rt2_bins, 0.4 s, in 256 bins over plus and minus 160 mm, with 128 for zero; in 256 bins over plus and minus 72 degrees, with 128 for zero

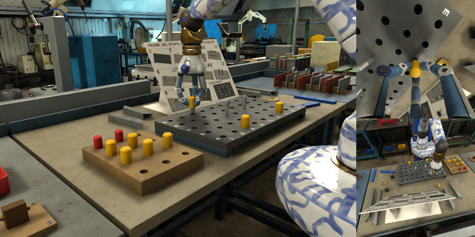R 577 -18 83, 0 0 -100, 100 0 0, 17, tips 0 -18 146, 15 9 146, -12 7 145. Base. Camera -33 635 298, 69 -66 -29, -70 -72 -2

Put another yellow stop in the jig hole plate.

0 127 128 121 128 128 128 251 128 128 128 128 128 128 128 128 128 128 128 128
